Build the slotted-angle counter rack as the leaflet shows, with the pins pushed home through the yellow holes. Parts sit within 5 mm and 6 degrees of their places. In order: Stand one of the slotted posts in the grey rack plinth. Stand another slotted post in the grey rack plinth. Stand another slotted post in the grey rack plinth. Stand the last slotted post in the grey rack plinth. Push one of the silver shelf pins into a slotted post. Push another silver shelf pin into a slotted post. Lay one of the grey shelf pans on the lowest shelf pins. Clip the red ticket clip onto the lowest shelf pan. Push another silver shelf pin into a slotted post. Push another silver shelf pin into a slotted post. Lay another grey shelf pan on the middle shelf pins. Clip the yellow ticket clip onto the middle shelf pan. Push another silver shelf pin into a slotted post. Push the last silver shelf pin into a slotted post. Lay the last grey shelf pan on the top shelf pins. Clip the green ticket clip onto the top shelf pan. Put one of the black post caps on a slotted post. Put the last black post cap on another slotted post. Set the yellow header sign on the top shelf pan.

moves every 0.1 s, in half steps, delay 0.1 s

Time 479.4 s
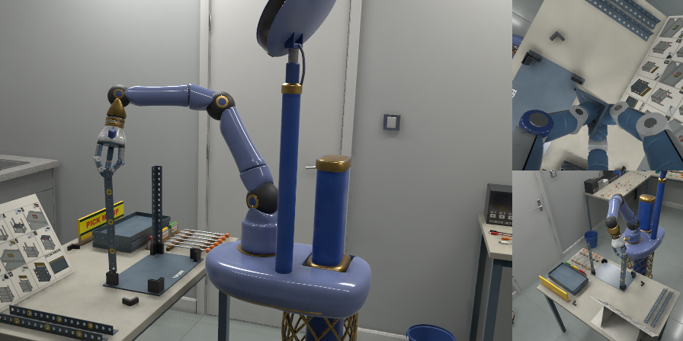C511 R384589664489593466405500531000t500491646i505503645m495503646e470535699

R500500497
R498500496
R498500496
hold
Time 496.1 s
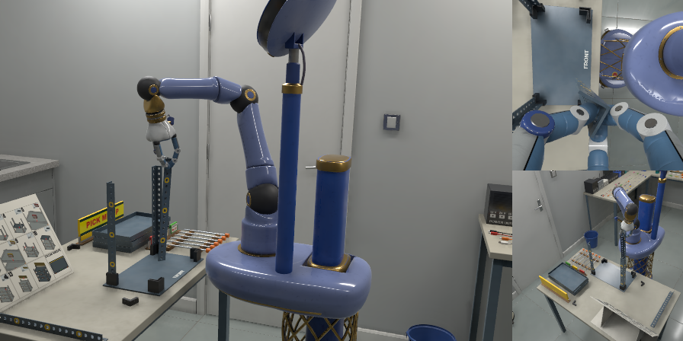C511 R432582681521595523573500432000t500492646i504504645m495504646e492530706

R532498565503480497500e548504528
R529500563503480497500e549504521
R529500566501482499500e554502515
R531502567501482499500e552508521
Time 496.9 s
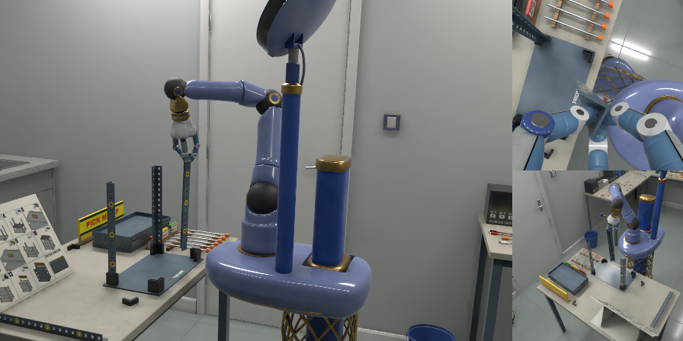C511 R444583711514595529589500455000t500492646i504504645m495503646e514534718

R526508566501484499500e543518518
R525512561503486500500e536526529
R519516547503490500500e526524527
R512518531500494500500e518516519
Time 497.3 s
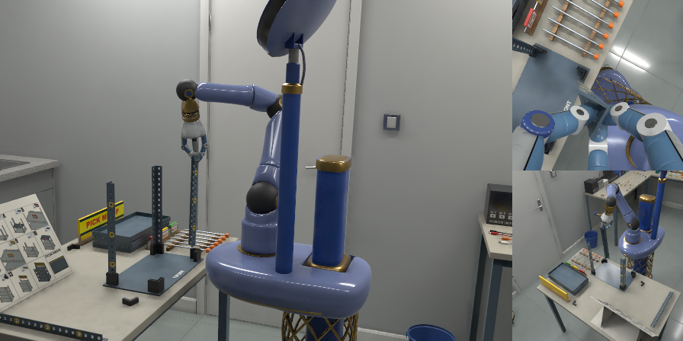C511 R449585725511594531594501466000t500492646i504504645m495503646e522539724

R505512513
hold
R500498500
hold
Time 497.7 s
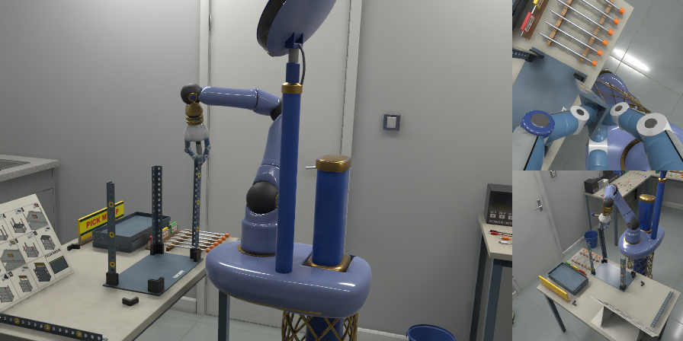C511 R450588728510595531595500467000t500492646i504504645m495503646e523540725

hold
R500500500
R501502501
R502502504500498500500
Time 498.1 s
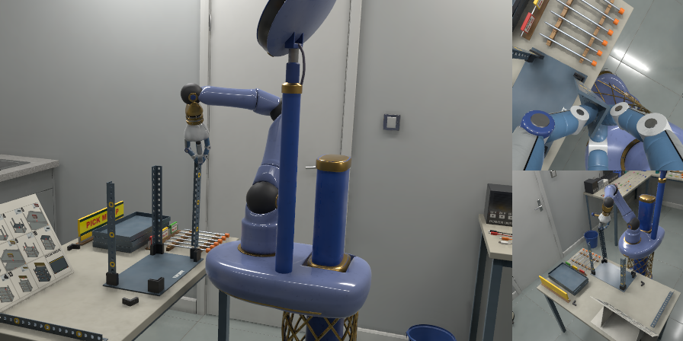C511 R450588728510594531594500467000t500492646i504504645m495503646e523540725

R503502506
R503504506501498501500
R502504504501496501500
R500504506
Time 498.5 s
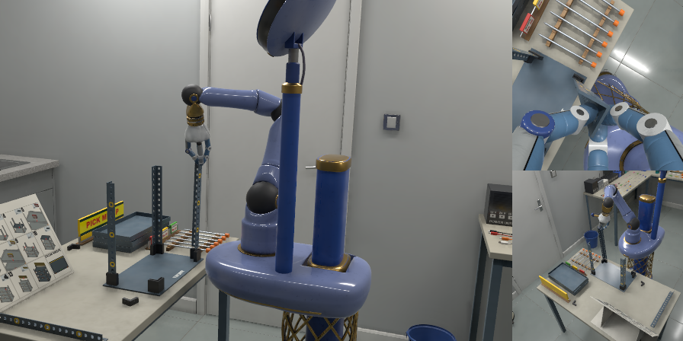C511 R451589729510594532595501468000t500492646i504504645m495503646e524541726

R500504506500498500500
R502502504500498500500
R502500504
hold
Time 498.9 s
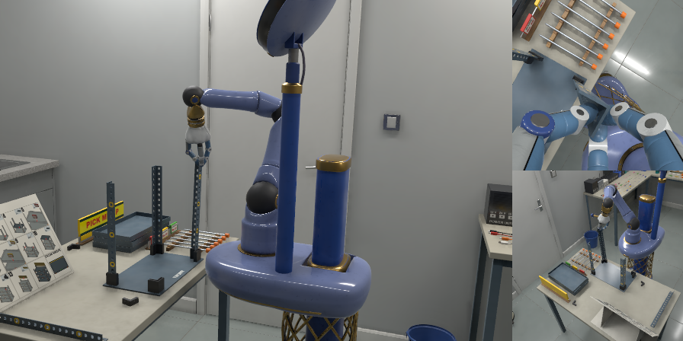C511 R451590730509594532596501471000t500492646i504504645m495503646e525542727

R500500500
hold
hold
hold
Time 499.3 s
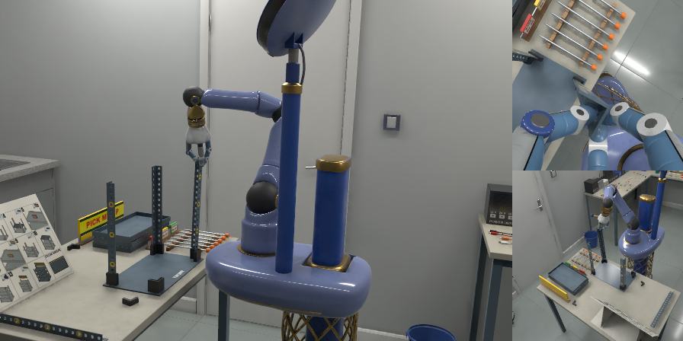C511 R451590731509594532596501471000t500492646i504504645m495503646e525542727

R503498500
hold
R503498500
R503498500
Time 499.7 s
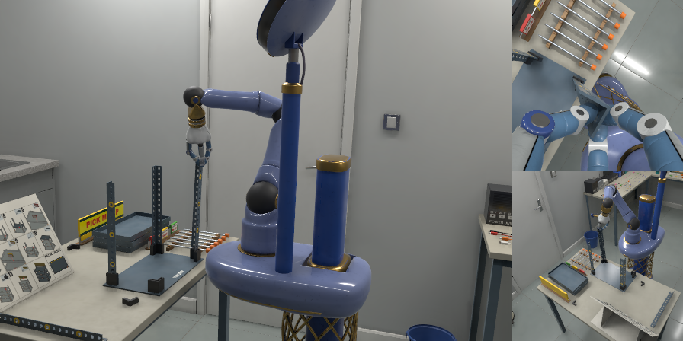C511 R451590731509594532596501471000t500492646i504504645m495503646e525542727

hold
hold
hold
R501500501
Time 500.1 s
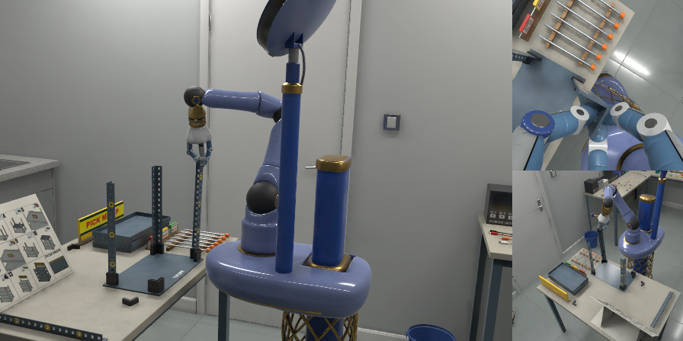C511 R452590731509594532596501471000t500492646i504504645m495503646e526542727

hold
R501504501
R500506500
R500508500
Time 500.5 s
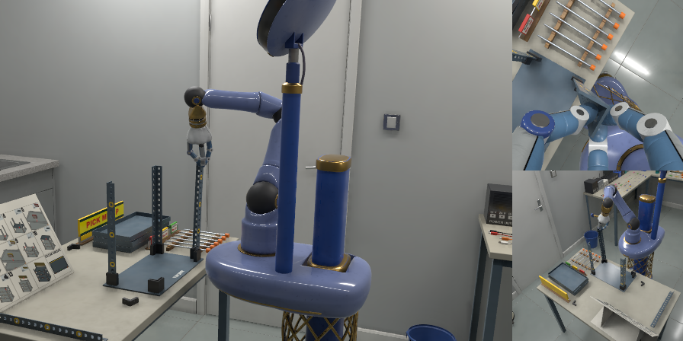C511 R452591731509594532596501471000t500492646i504504645m495503646e526543727

R500508500
R501510501
R501512501
hold
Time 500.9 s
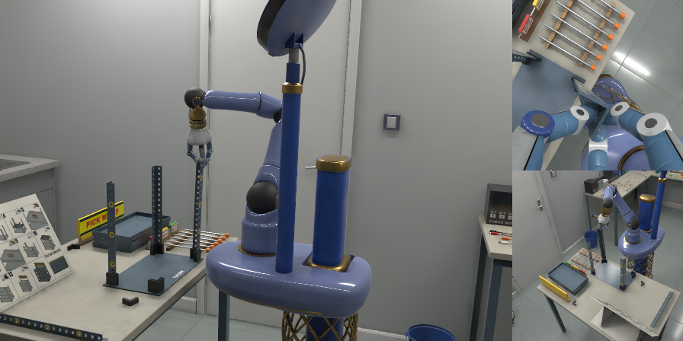C511 R452591731509594532596501471000t500492646i504504645m495503646e526543728

hold
R499508501
R500506503
R501504501
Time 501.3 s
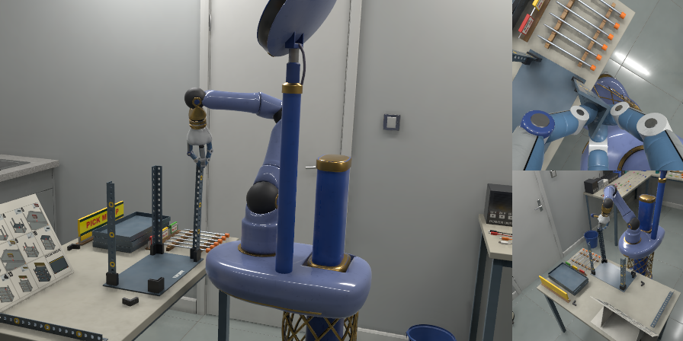C511 R452591731509594532596501471000t500492646i504504645m495503645e526543728

R500500500
R500496500
R500494500
R499494499
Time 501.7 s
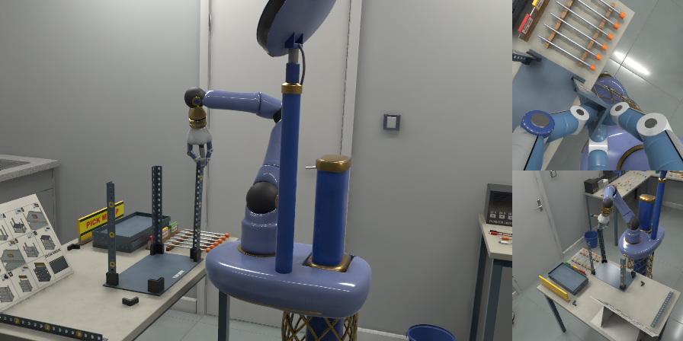C511 R452591731509594532596501471000t500492646i504504645m495503646e526543728

R497496497
hold
hold
hold
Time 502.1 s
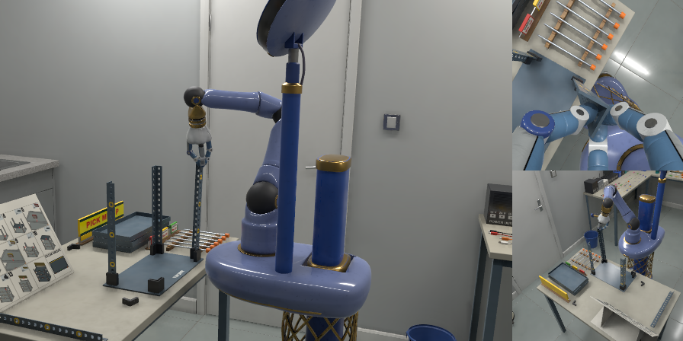C511 R452590731509594532596501471000t500492646i504504645m495503646e525543727

hold
hold
hold
hold
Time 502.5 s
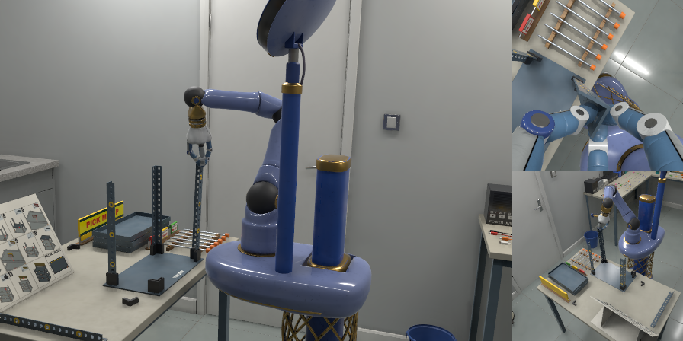C511 R452590731509594532596501471000t500492646i504504645m495503646e525543727

hold
hold
hold
hold
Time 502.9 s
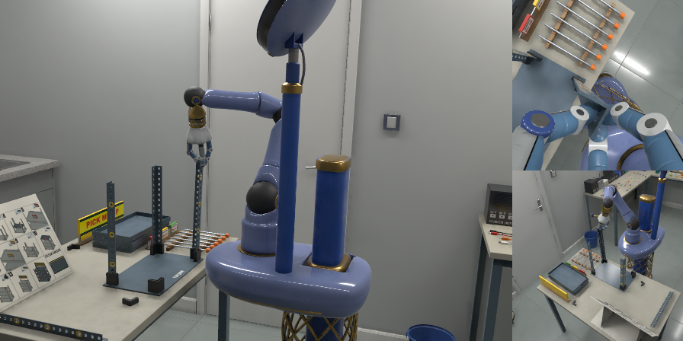C511 R452590731509594532596501471000t500492646i504504645m495503646e525543727

hold
hold
hold
hold
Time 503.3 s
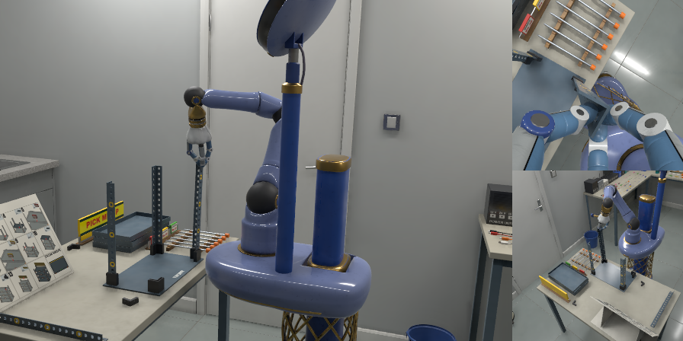C511 R452590731509594532596501471000t500492646i504504645m495503646e525543727

hold
hold
hold
hold
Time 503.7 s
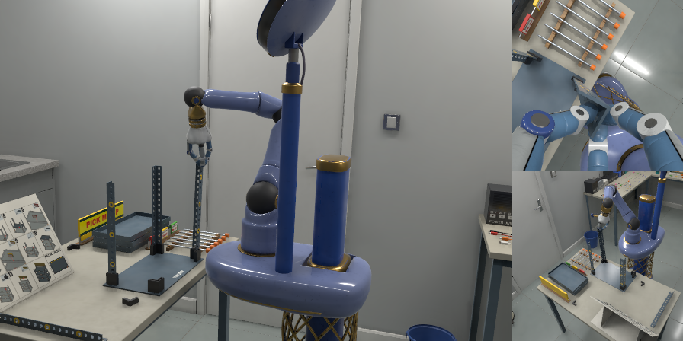C511 R452590731509594532596501471000t500492646i504504645m495503646e525543727

hold
hold
hold
hold
hold
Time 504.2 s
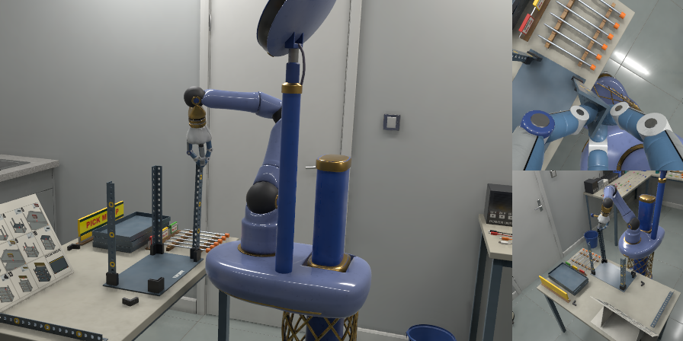C511 R452590731509594532596501471000t500492646i504504645m495503646e525543727

hold
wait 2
R500498497
hold
hold
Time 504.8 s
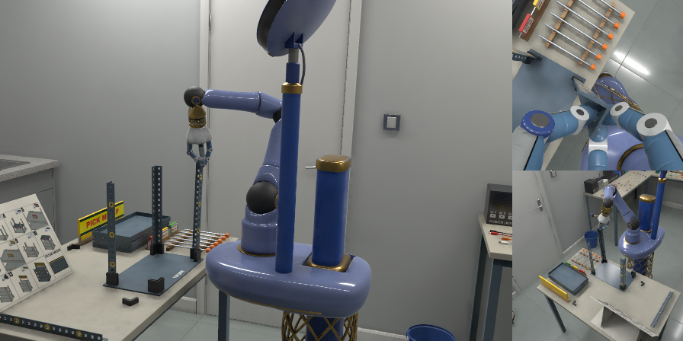C511 R452590731509594532596501471000t500492646i504504645m495503646e525543727

hold
R500502500
hold
R500504500
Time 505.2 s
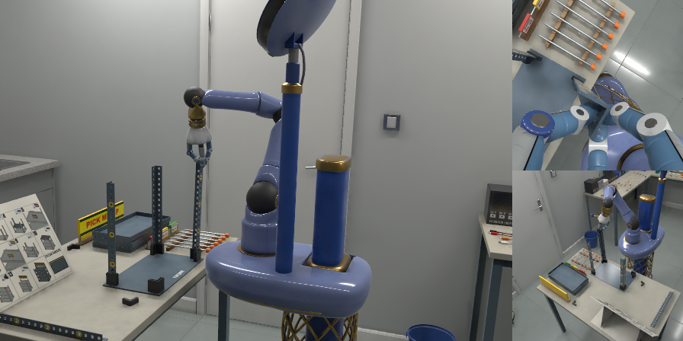C511 R452591731509594532596501471000t500492646i504504645m495503646e525543727

R500506500
R499506499
R500504497
R501502499
